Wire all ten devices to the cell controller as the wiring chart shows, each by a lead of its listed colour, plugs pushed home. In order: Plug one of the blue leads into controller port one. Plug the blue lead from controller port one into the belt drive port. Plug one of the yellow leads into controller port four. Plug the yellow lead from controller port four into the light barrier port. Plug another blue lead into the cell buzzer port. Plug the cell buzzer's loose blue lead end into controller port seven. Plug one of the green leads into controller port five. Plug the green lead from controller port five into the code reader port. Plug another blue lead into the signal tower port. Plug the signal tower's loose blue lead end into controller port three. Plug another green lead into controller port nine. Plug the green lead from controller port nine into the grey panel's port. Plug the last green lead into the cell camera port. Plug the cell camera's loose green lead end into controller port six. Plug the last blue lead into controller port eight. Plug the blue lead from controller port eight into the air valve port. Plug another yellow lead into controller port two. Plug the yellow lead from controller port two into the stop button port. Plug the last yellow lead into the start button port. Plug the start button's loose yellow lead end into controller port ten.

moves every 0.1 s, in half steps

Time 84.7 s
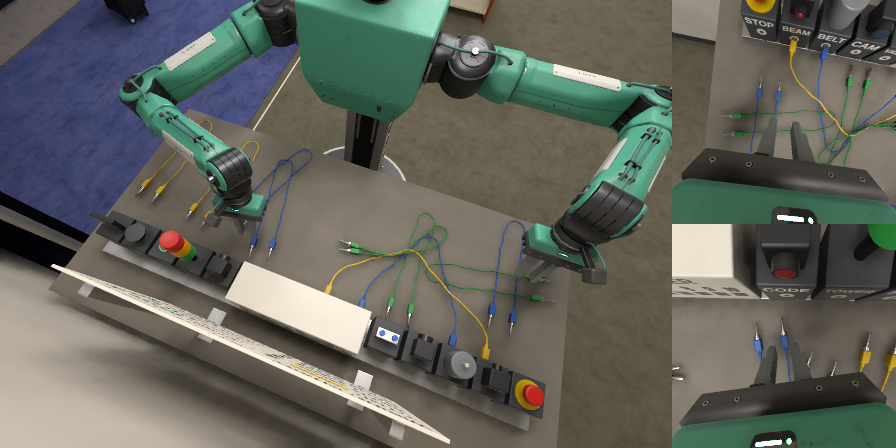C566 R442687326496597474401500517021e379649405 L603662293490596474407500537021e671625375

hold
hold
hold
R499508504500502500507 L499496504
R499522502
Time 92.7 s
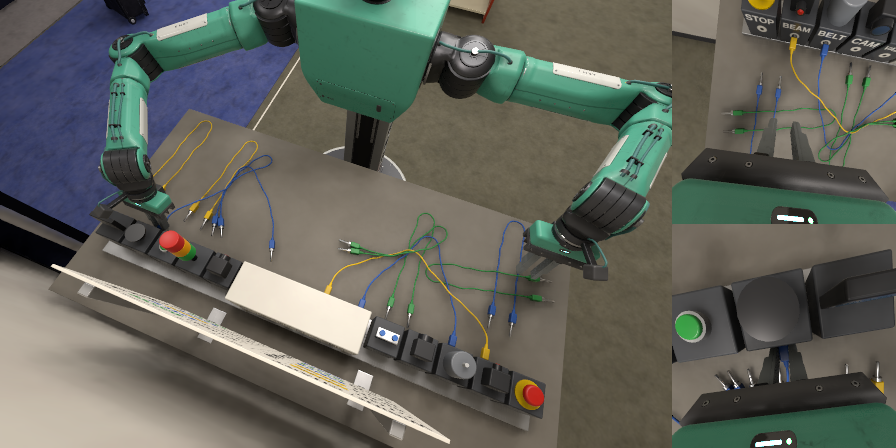C566 R381692333490597477407500537014e365646436 L603662294490596475407500537021e671625375

hold
hold
hold
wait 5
R499498502500500500510
R499498502500500500507
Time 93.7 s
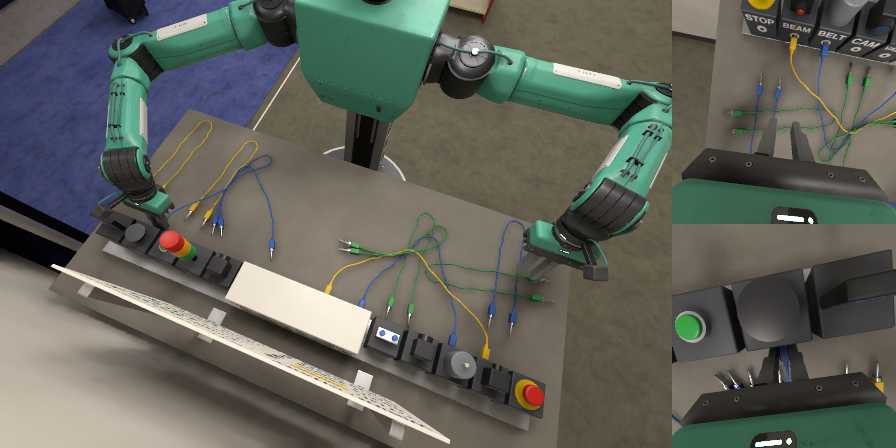C566 R381692333491597477407500537023e365646436 L603662293490596475407500537021e672625375

hold
hold
R501496502
R499490502498500499500
R499478502496500501500
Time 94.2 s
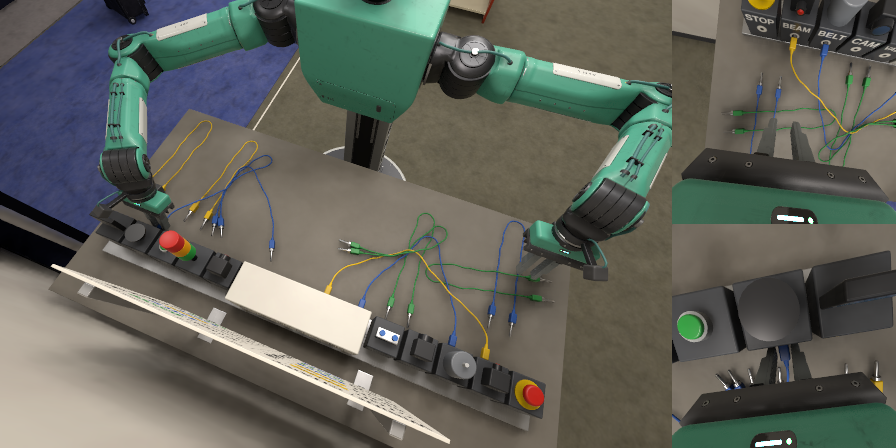C566 R381691333491597477407500537021e365645436 L603662293490596475407500537021e672625375

R502464507
R507452511500498500500
R518450510
R536458505500494500500
R566472497500490500500
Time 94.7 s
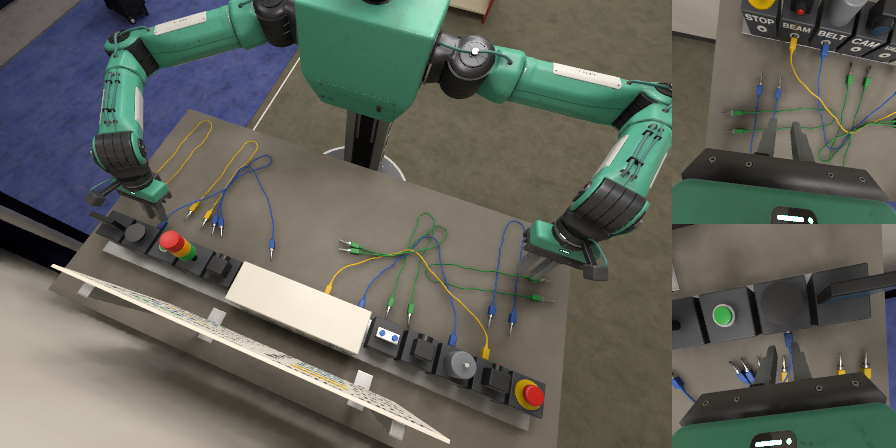C566 R385681334491597476406500535021e365642436 L603662293490596475407500537021e672625375

R595486491500484500500
R614498485500482500500e515504446
R620502485500480500500
R624502484500480500500
R622502483500480500500
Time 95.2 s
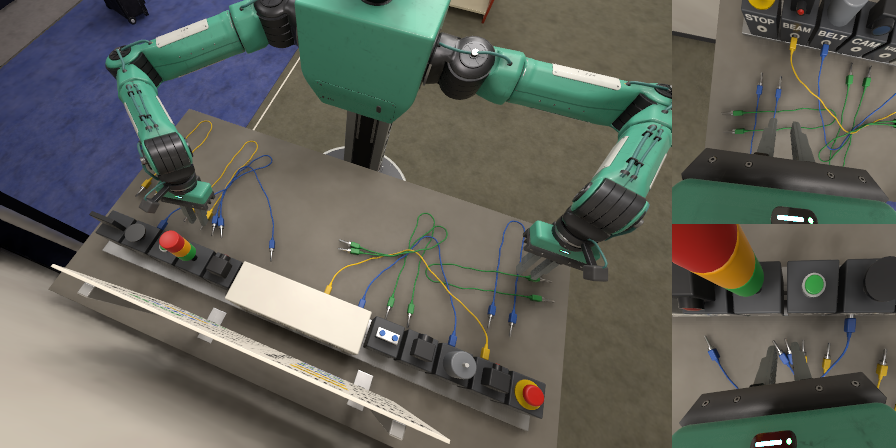C566 R415679330495597474402500519021e369644421 L603662293490596475407500537021e671625375

R622504483501478498500
R622504483501478498500
R620506485500480500500e547508422
R607510485500482500500e547504429
R583518490498486499500
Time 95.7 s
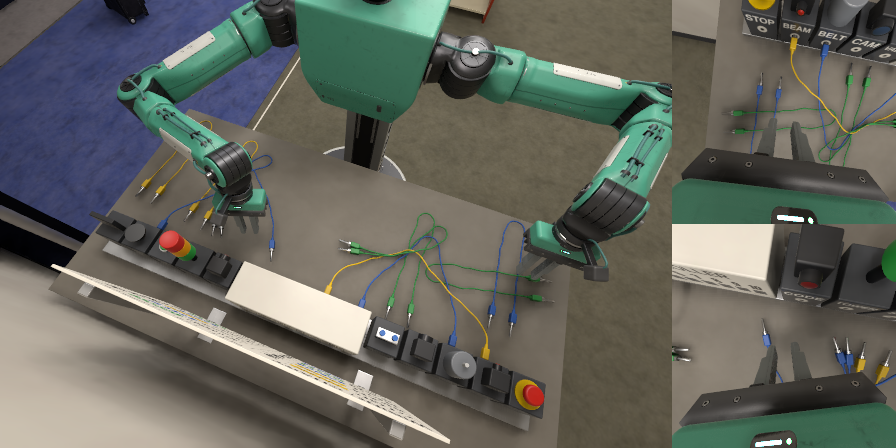C566 R448681325499597475400499500021e381647401 L603662293490596475407500537021e672624375

R552524495498492499500
R523522499
R506516502501498498500
hold
R499500502
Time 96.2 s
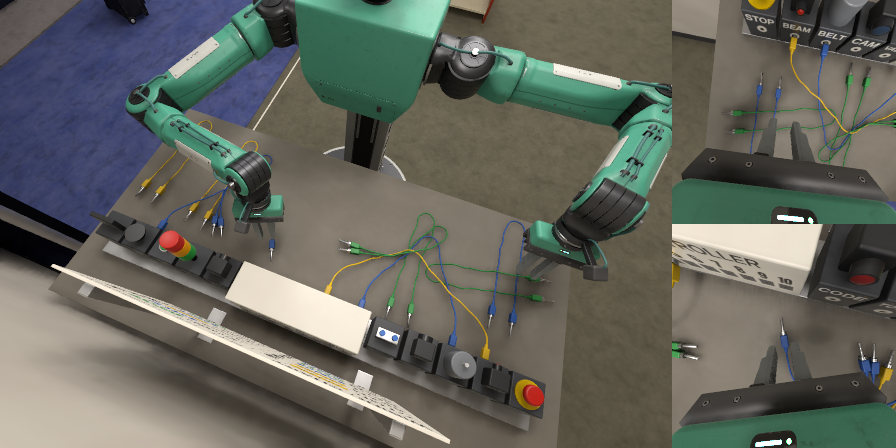C566 R455687324501597474400500496021e385650397 L603662293490596475407500537021e671625375

hold
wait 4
R499508502498502499507
R499522502
R499542502500502500500
R501554498500504500500
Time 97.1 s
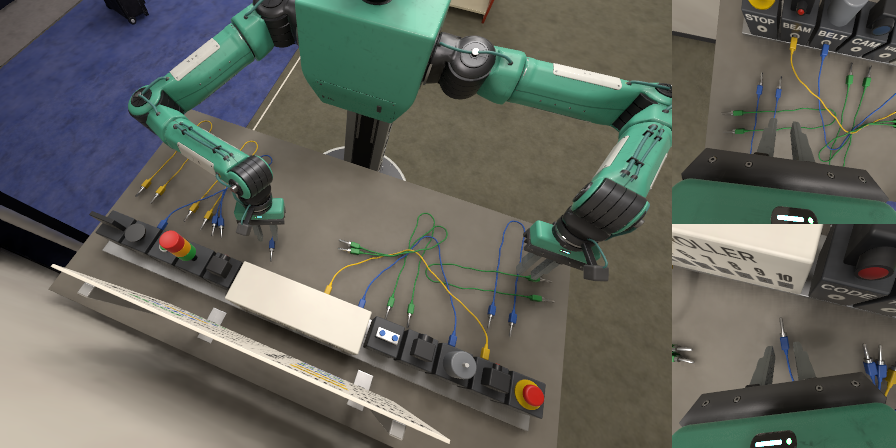C566 R455692323501597474400500497028e385653398 L603662293490596475407500537021e672625375

R501554498
R500546500
R499532502
R499518504
hold
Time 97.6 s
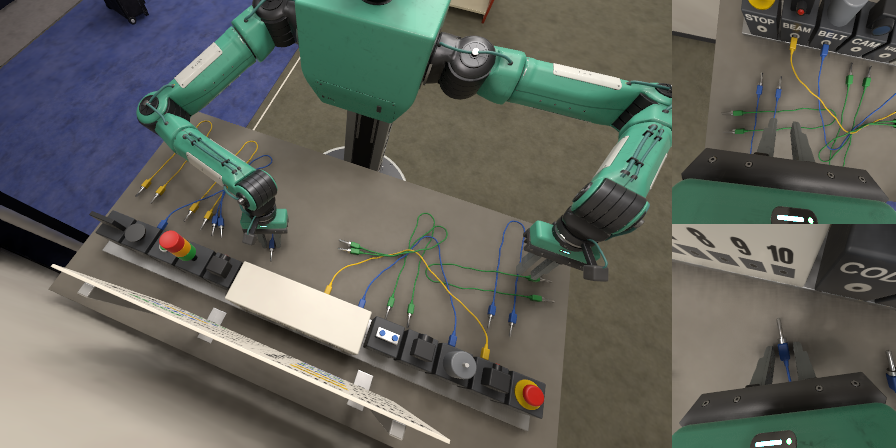C566 R455703323500597474400500498028e386658399 L603662293490596475407500537021e672625375

R499500502
hold
hold
R499498502500500500472
hold
hold
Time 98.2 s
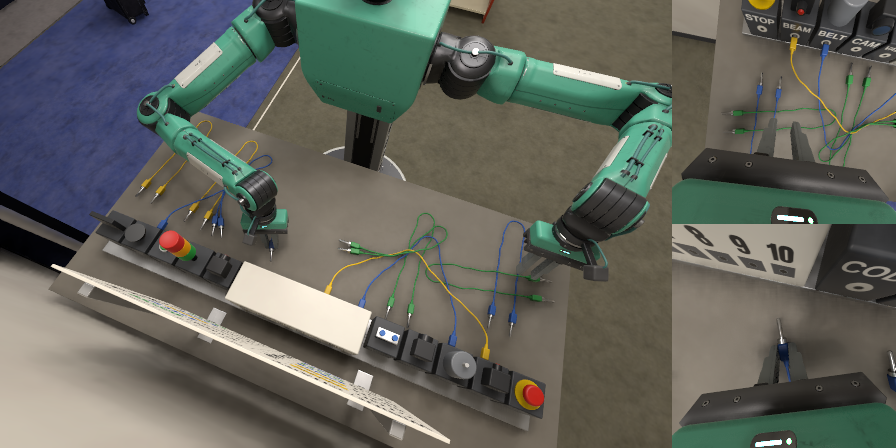C566 R455703323500597474400500498014e386658399 L603662293490596475407500537021e672625375

hold
R499490502
R499478502
R499456502
R499428502e495462488
R508414500500504500500
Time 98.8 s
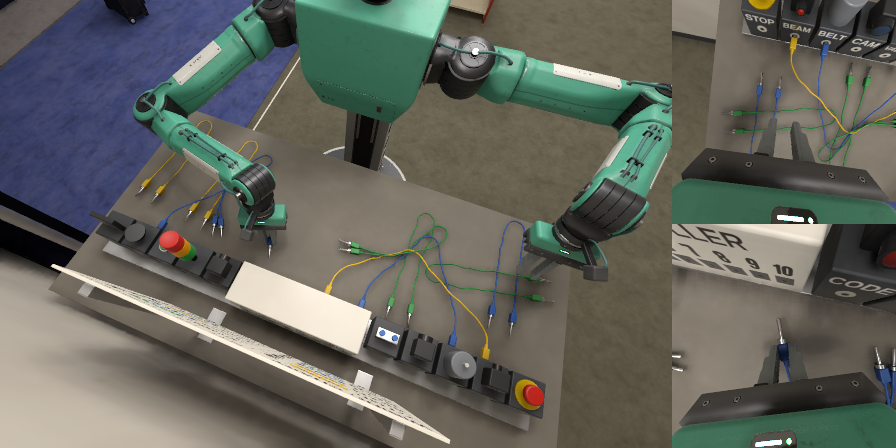C566 R455694323500596474400500498014e385654397 L603662293490596475407500537021e672625375

R525418493500512500500
R551442484500524500500
R580468472500536500500
R590496467502540501500
R581514462500538500500
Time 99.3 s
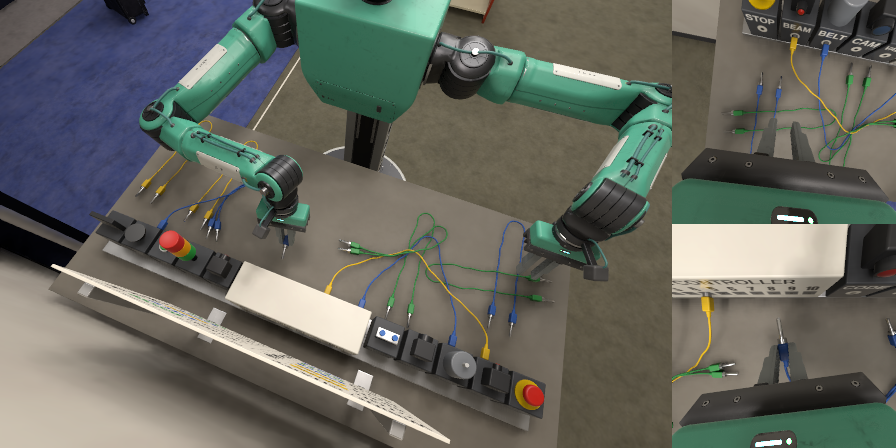C566 R471682317494597475403500523014e399649381 L604662293490596475407500537021e672625375

R554528462498528499500e562506456
R524540463498516499500e539512476
R501540469498508499500
R494532479
R495516490
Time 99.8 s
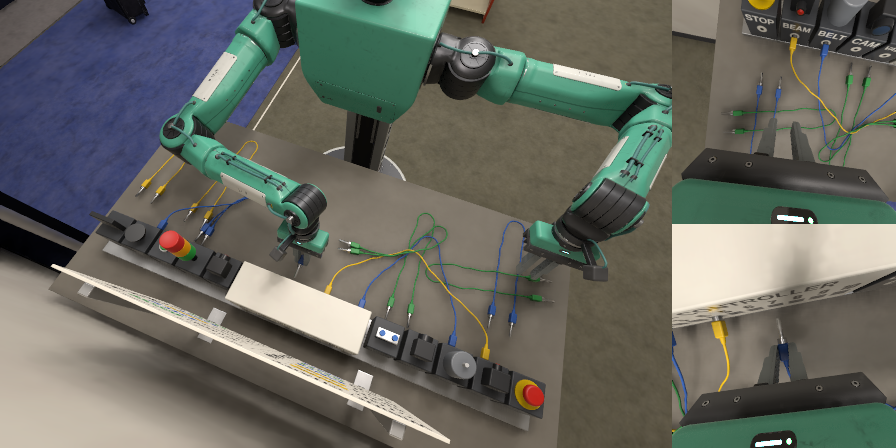C566 R478691307490597476407500537014e409652375 L603662293490596475407500537021e671625375

R496506499
hold
hold
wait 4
R498498499500498500500
R497500495
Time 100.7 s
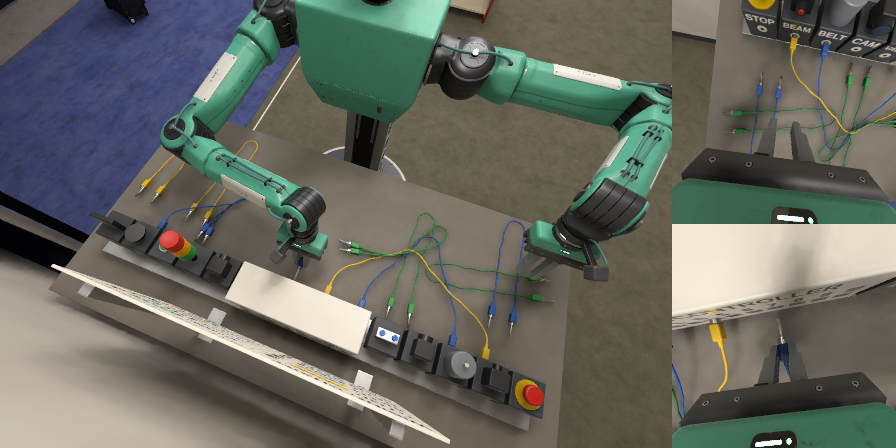C566 R477692307490597476407500537014e409652375 L603662293490596475407500537021e672625375

R495500488
R492500485
R492498485
R494498486
R496498493
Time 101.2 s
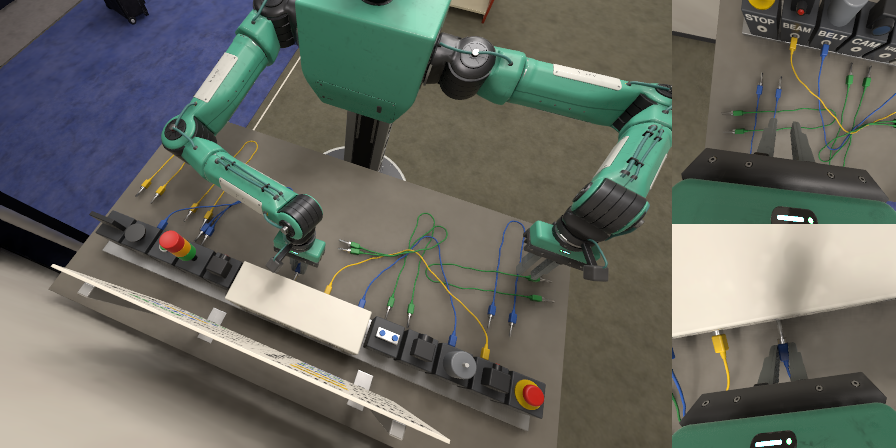C566 R476692302490597476407500536014e410652374 L603662293490596475407500537021e672625375

hold
hold
R495498494
R492498485
R493498481
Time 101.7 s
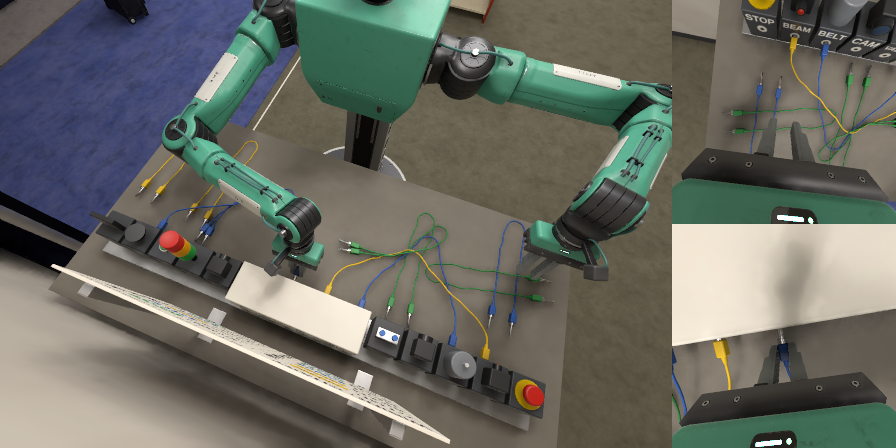C566 R475692301491597476407500536014e411652374 L603662293490596475407500537021e671625375

R491498481
R491498481
R490498478
R489500474
R489498476
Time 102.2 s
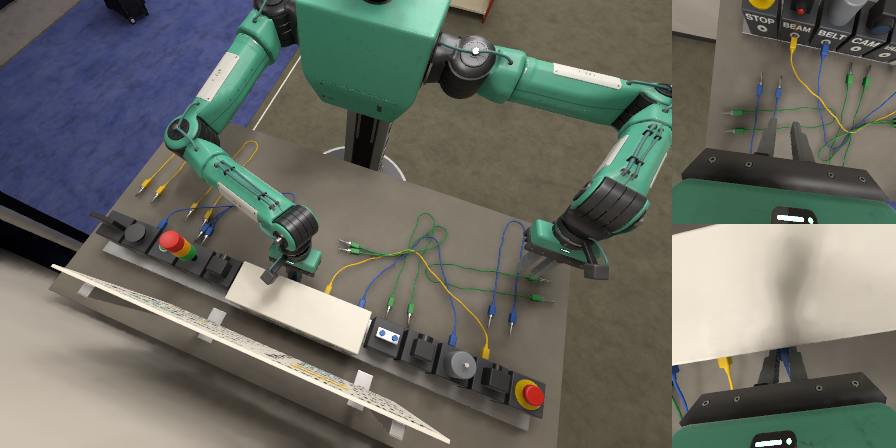C566 R474692297491597477407499537014e412651373 L603662294490596475407500537021e671625375

R491498483
hold
R495498490
R497498495
R497498497
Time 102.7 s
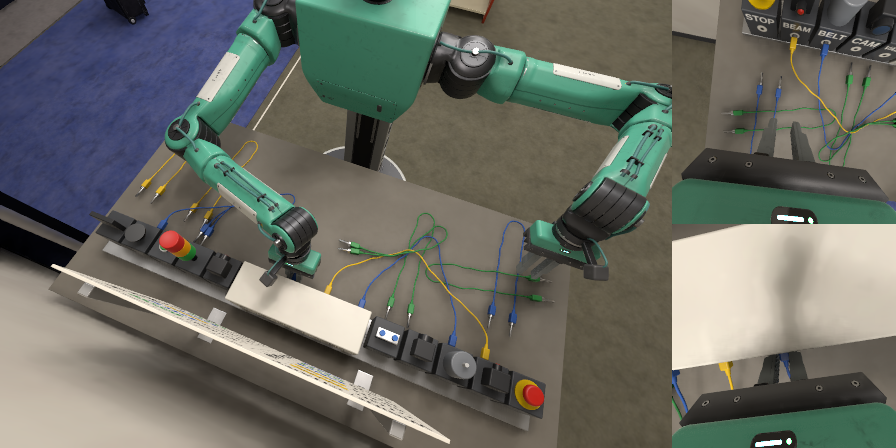C566 R474692297491597477407499536014e413651373 L603662293490596475407500537021e671625375

hold
hold
R499498502500500500500
hold
hold
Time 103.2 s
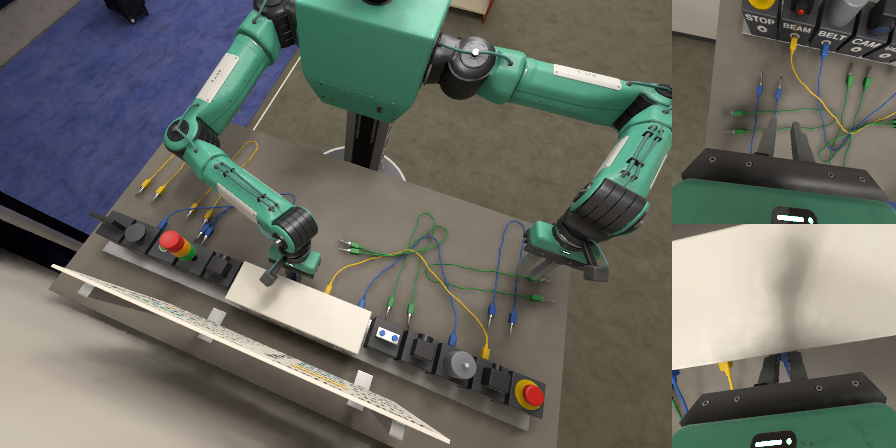C566 R474692297490597477407499536014e412651373 L603662293490596475407500537021e671625375

hold
R499498502498500499510
R499498502500500500507
hold
hold
hold
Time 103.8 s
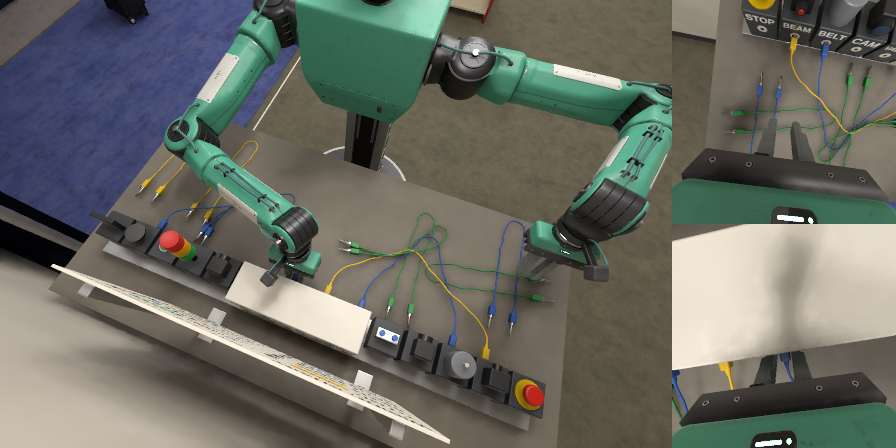C566 R474692296490597478407499536021e413651373 L603662293490596475407500537021e672625375

R498492501498500499500
R498484501496500499500
R501468504
R503454509
R510448516500506500500
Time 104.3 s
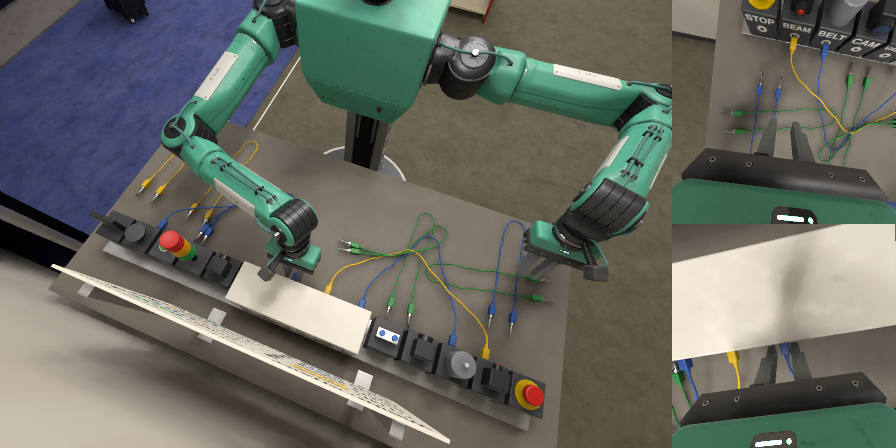C566 R474685297491597476407500537021e412649373 L603662293490596475407500537021e671625375

R519452520500516500500
R537466528500536500500e532482478
R556482536500556500500e545468470
R567494541502570501500e552448466
R574500546502578501500e559430466
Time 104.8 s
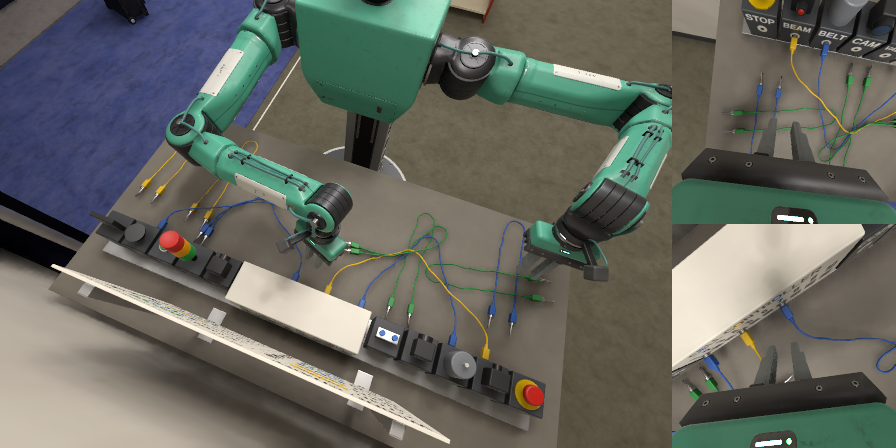C566 R488679306481597483434500575021e420641367 L603662293490596475407500537021e672625375

R576504546500582500500e567416466
R576504546500582500500e572430470
R574504544502580501500e574456477 Le499500498
R573506543500576500500e573474481
R558516537500564500500e559484487
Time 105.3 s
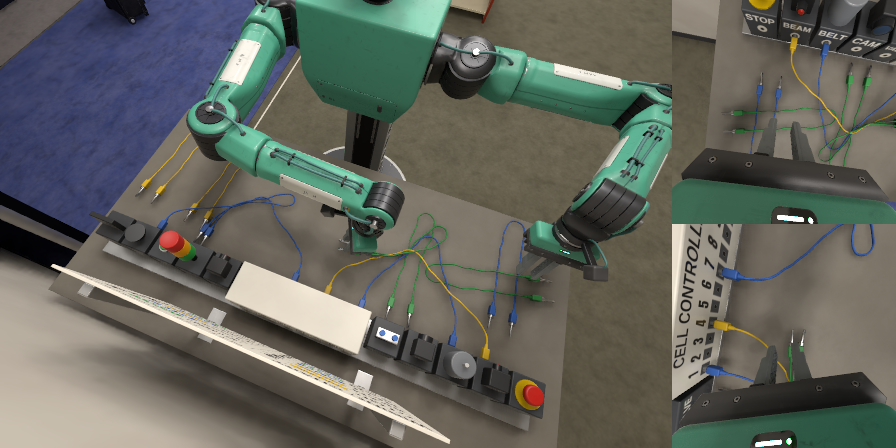C566 R509682317474597500501500600021e439625360 L603662293490596475407500537021e671624375

R540522527500546500500e540498491
R523522515500526500500e522510496
R508518509e509512499
R501510504501502498500 Le499504498
R499502502
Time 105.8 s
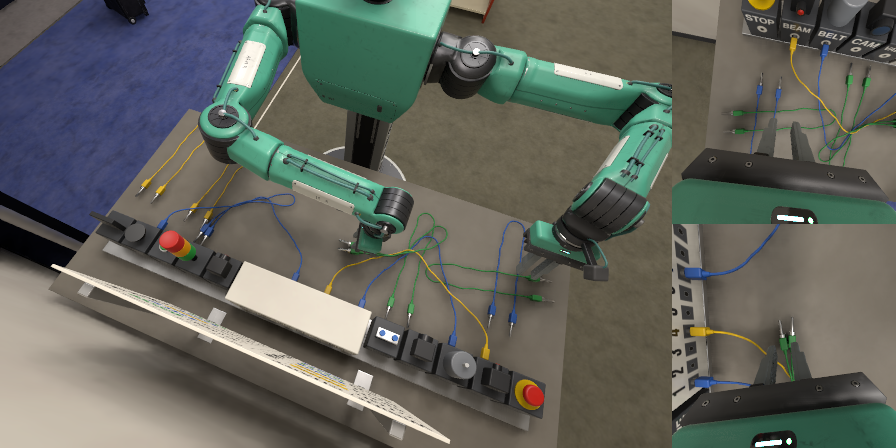C566 R513687320475597505518499598021e444626358 L603662293490596475407500537021e671624375

hold
hold
hold
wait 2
R482522499498500501507
R466544496
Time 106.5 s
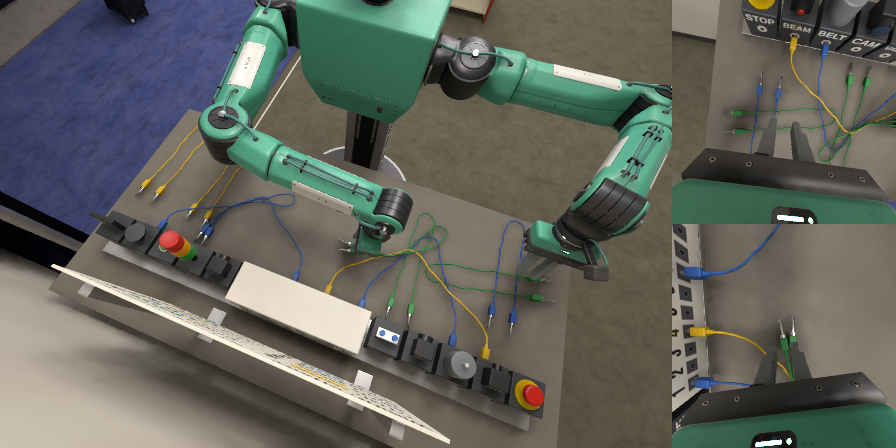C566 R512688319474597505518500598024e443627359 L604662293490596475407500537021e671625375

R458558495e475526505
R463560497e477526506
R477546499 Le501504496
R493530504
R501514509
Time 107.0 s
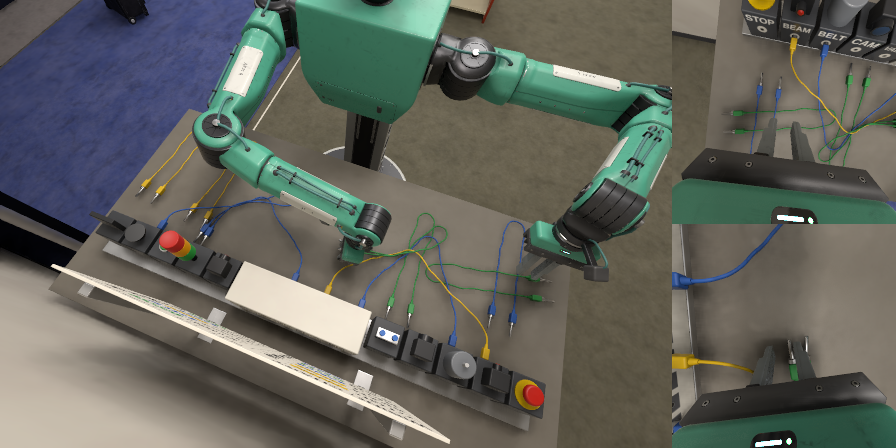C566 R504701318474597504518501598028e438633360 L603662293490596475407500537021e671625375

R501508517
R502500520
R504498520
R507498511
R509498497
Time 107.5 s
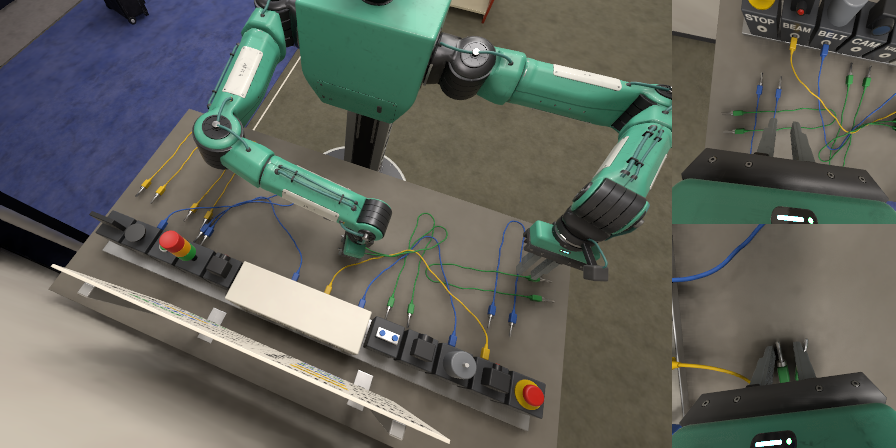C566 R505703321474597504518501598028e438634360 L603662293490596475407500537021e671625375

R516498488
R522498484
R526498489
R528498496
R520498502
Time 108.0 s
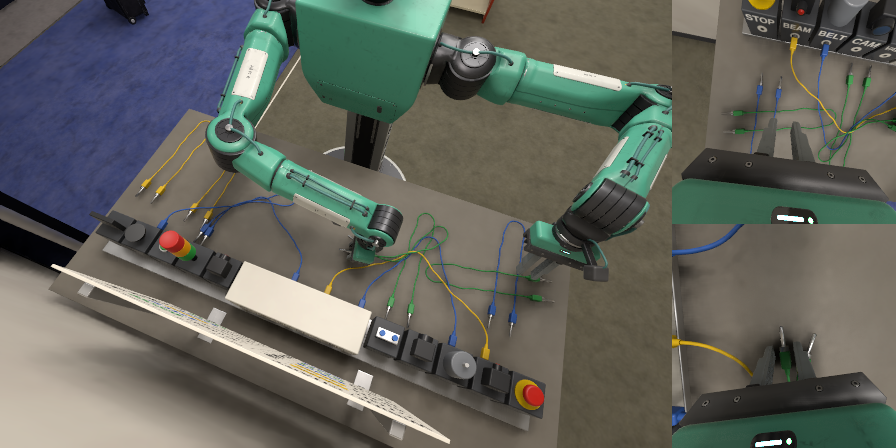C566 R512703318474596504518500598028e445635358 L603662293490596475407500537021e671625375

R509500505
hold
R499498504
hold
hold
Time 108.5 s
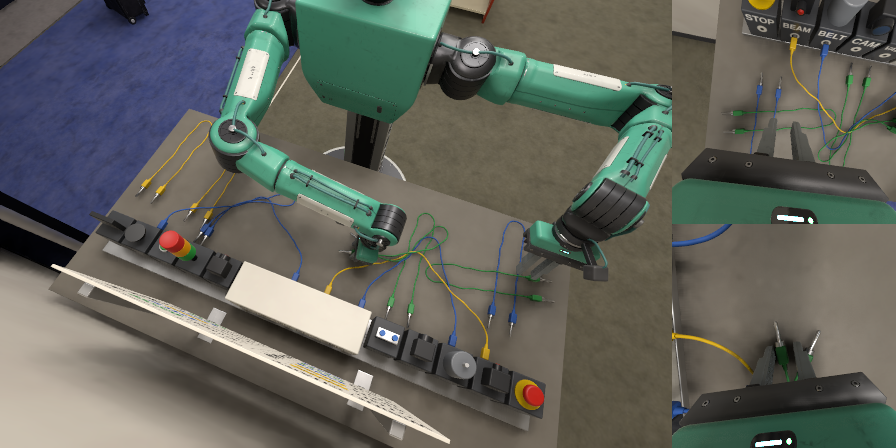C566 R513703318474597504518501598027e445635358 L603662293490596475407500537021e671625375

R499498502
hold
hold
hold
R502498501
R504498499501500498500
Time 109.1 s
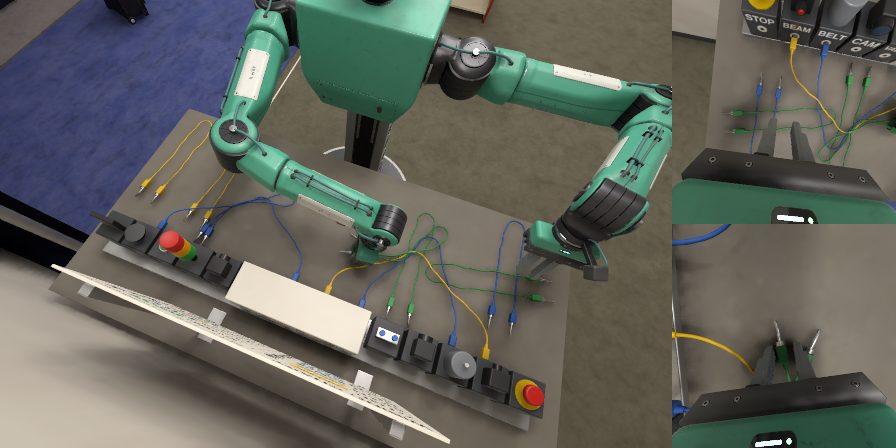C566 R513703318474597504518500598027e446635358 L603662293490596475407500537021e671625375

R503498497
R502498499
hold
R499498502
hold
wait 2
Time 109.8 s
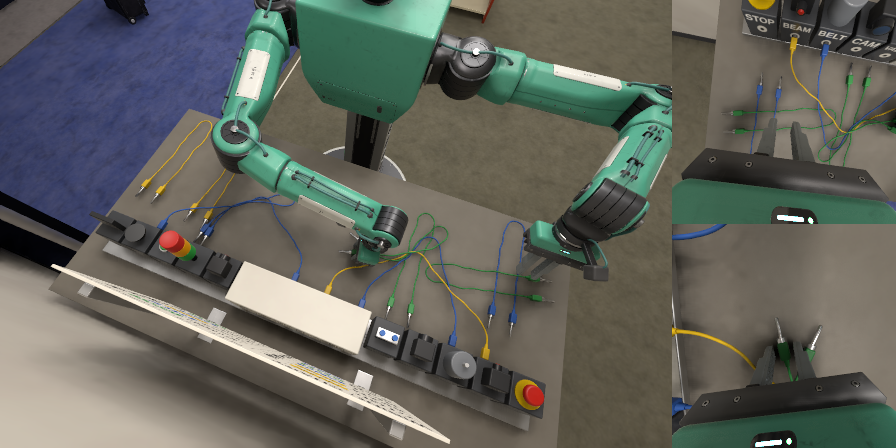C566 R514703317475597505518500598028e447635358 L603662293490596475407500537021e671625375

R499498502500500500472
hold
hold
hold
hold
hold
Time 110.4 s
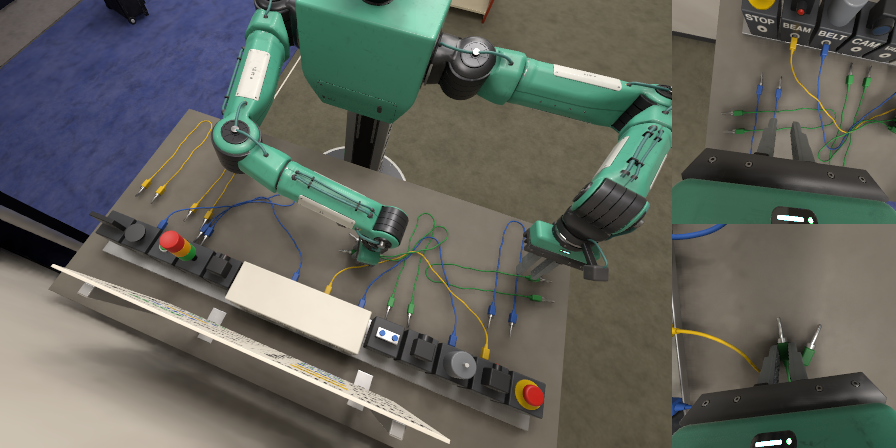C566 R514703317475597505518500598014e447635358 L603662293490596475407500537021e671625375

R498484501500494500500
R498466501500486500500
R498440501500474500500
R498420501500462500500
R488416498500450500500e487444502
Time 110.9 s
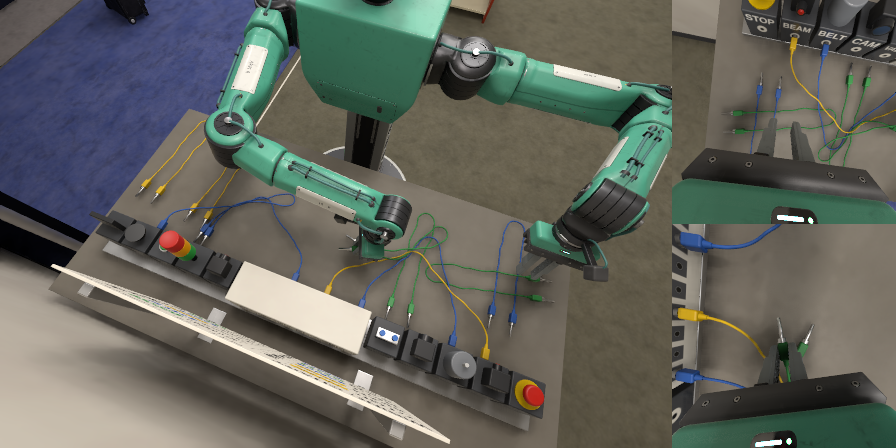C566 R514691317474597500499500600014e445628358 L603662293490596475407500537021e671625375

R479428494500438500500e470446508
R464454487500428500500e459466510
R451480481500420500500e445482515
R442496476500414500500e431492521
R441500474501414498500
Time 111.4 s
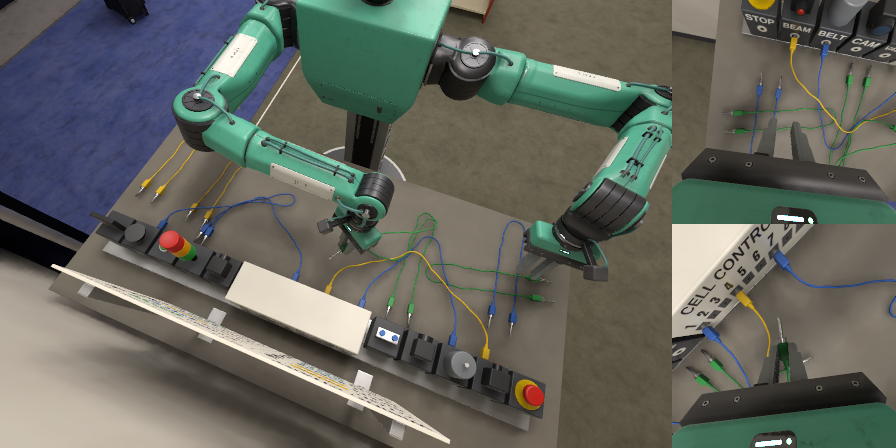C566 R504681312480597483435500576014e431619362 L603662293490596475407500537021e671625375

R446512471501424498500
R455524469498438499500
R466536467498462499500
R476542468500482500500
R485536474500492500500e502518499
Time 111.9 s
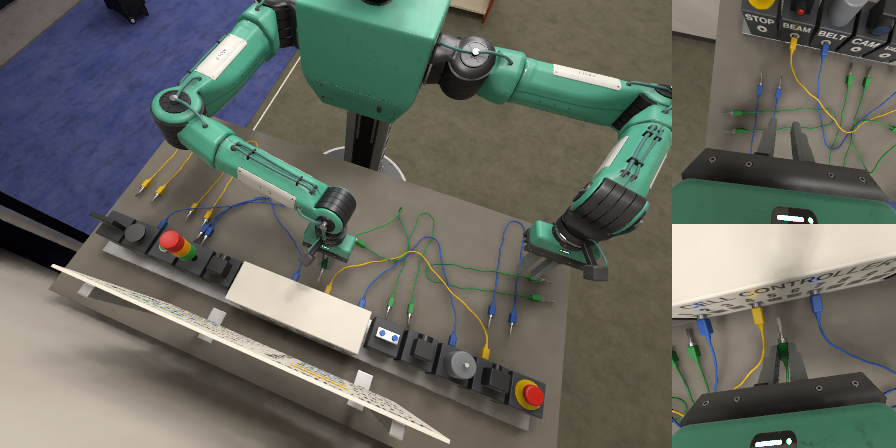C566 R493689303490597476407500538014e420625366 L603662293490596475407500537021e672625375

R492522485 Le499500496
R497508495
hold
hold
hold
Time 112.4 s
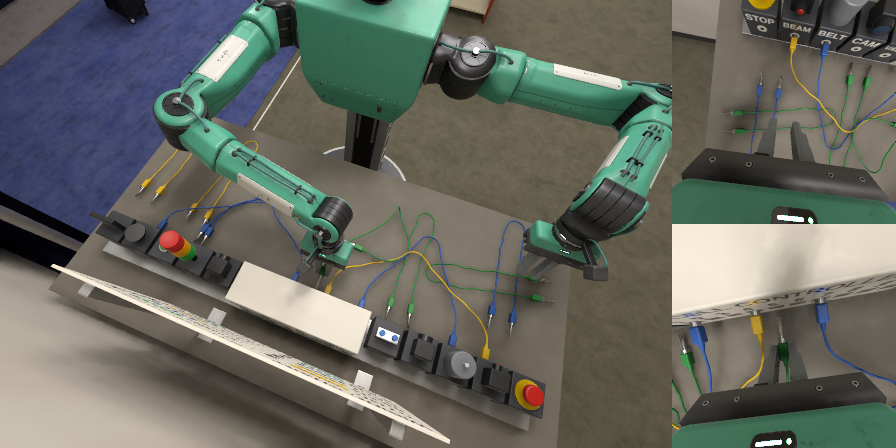C566 R492692301491597476407500536014e420625366 L603662293490596475407500537021e672625375

hold
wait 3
R496498499498500501500
R495496494495500503500
R494496492
R493498489
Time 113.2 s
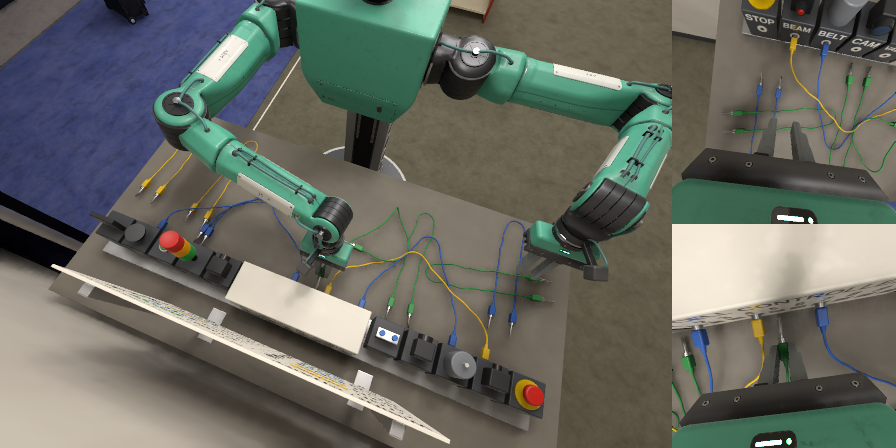C566 R491692300489596474407500537014e421625366 L603662293490596475407500537021e671625375

R493500488
R493498488
R496498493498500499500
hold
hold
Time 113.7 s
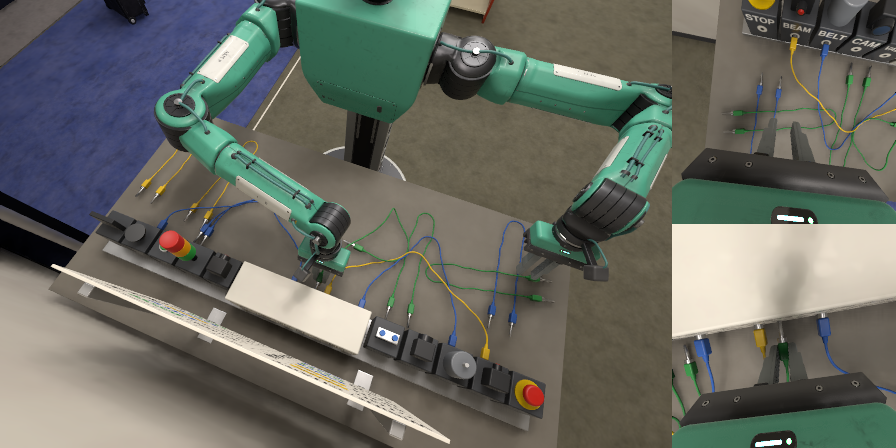C566 R490692297490596473407500537014e421626366 L603662293490596475407500537021e671625375

hold
R495496494
R492496485
R491498483
R489498480
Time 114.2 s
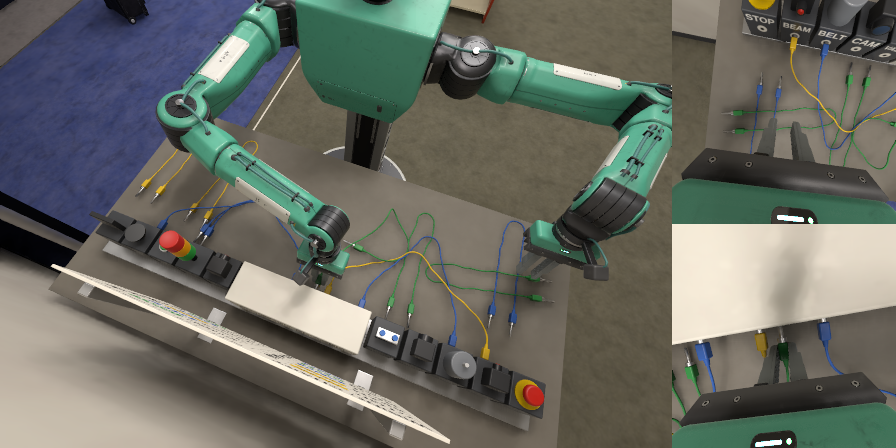C566 R489692295490596474407500537014e422626365 L603662294490596475407500537021e671625375

R487498473
R483498468
R482498463
R484498464
R487498475
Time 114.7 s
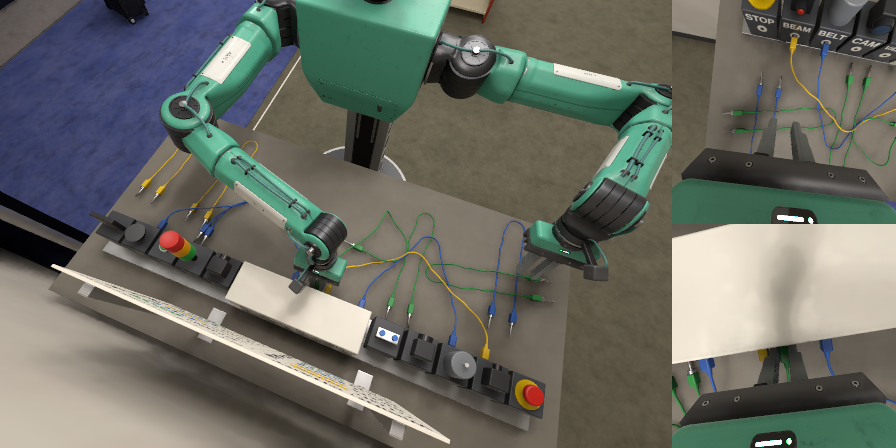C566 R488692291490596475407500537014e423627365 L603662293490596475407500537021e671625375

hold
R495496496
R497496503
R499496504498500501500
hold
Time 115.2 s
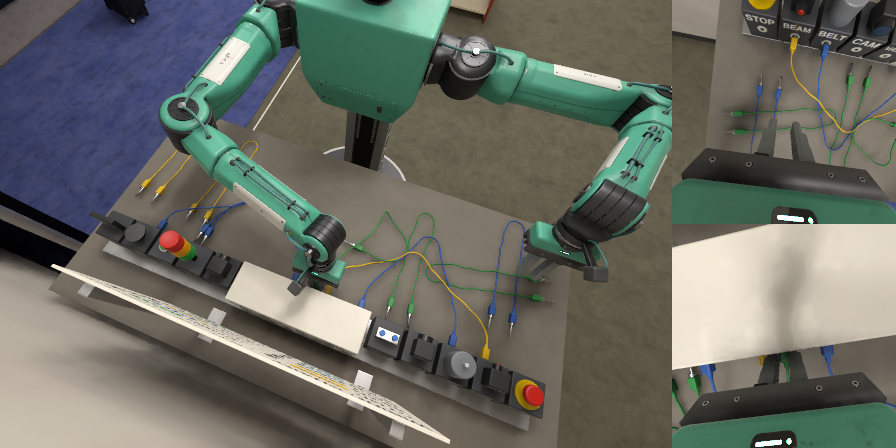C566 R487692290490596474407500537014e423627365 L603662293490596475407500537021e671625375

R499496504
hold
R499496504500500500510 L496498505500502500500
R499496504500500500507 L483500507500508500500
L465504512501518498500
